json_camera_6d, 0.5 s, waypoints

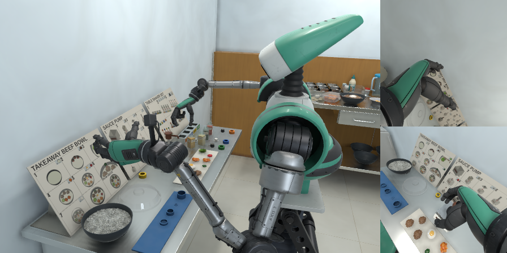R -34 -14 1541, 2 100 0, -100 2 -10, 53, tips 15 13 124, 24 81 125, 6 81 125, -10 41 66, -21 40 59. L -207 15 875, -34 -42 84, 91 -36 18, 96, tips 15 12 123, 21 -106 124, 4 -106 125, -13 -107 122, -28 -104 102. Base. Camera 797, 1 -94 -35
{"right": {"position": [-0.034, -0.014, 1.541], "rotation": [0.096, -0.005, -0.995, -0.995, 0.019, -0.096], "gripper": 0.053, "thumb": [0.015, 0.013, 0.124], "index": [0.024, 0.081, 0.125], "middle": [0.006, 0.081, 0.125], "ring": [-0.010, 0.041, 0.066], "little": [-0.021, 0.040, 0.059]}, "left": {"position": [-0.207, 0.015, 0.875], "rotation": [-0.225, -0.831, -0.509, 0.914, -0.361, 0.185], "gripper": 0.096, "thumb": [0.015, 0.012, 0.123], "index": [0.021, -0.106, 0.124], "middle": [0.004, -0.106, 0.125], "ring": [-0.013, -0.107, 0.122], "little": [-0.028, -0.104, 0.102]}, "base": [0.000, 0.000, 0.000]}

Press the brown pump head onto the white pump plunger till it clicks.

{"right": {"position": [-0.031, -0.016, 1.538], "rotation": [0.079, -0.022, -0.997, -0.997, 0.018, -0.080], "gripper": 0.053, "thumb": [0.015, 0.013, 0.124], "index": [0.024, 0.080, 0.125], "middle": [0.006, 0.080, 0.125], "ring": [-0.010, 0.041, 0.066], "little": [-0.021, 0.039, 0.060]}, "left": {"position": [-0.207, 0.016, 0.875], "rotation": [-0.226, -0.831, -0.509, 0.914, -0.362, 0.185], "gripper": 0.096, "thumb": [0.015, 0.012, 0.123], "index": [0.021, -0.106, 0.124], "middle": [0.004, -0.106, 0.125], "ring": [-0.013, -0.107, 0.122], "little": [-0.028, -0.104, 0.102]}, "base": [0.000, 0.000, 0.000]}
